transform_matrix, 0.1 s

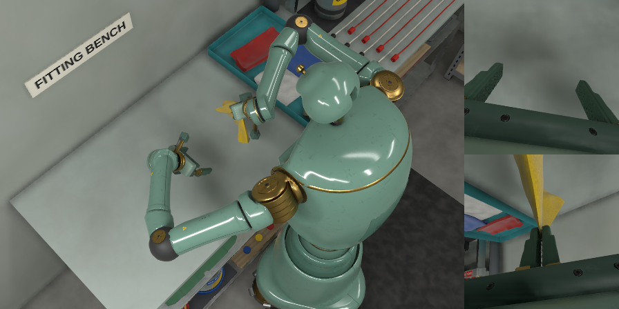R 464 -4 1000, 62 -25 -75, 37 93 0, 4. L 481 194 858, -1 -64 -77, -100 1 1, 108. Base. Camera -161 704 2330, 34 -36 -87, -72 -69 1
right matrix: -0.694 0.371 0.617 0.464 0.277 0.929 -0.247 -0.004 -0.665 -0.001 -0.747 1.000; gripper: 0.004
left matrix: -0.004 -1.000 -0.015 0.481 -0.772 0.012 -0.635 0.194 0.635 0.009 -0.772 0.858; gripper: 0.108
base: 0.000 0.000 0.000

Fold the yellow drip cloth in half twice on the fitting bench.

right matrix: -0.709 0.295 0.640 0.464 0.219 0.956 -0.198 -0.007 -0.670 0.000 -0.742 1.000; gripper: 0.007
left matrix: -0.006 -1.000 -0.015 0.483 -0.772 0.014 -0.636 0.189 0.636 0.008 -0.772 0.859
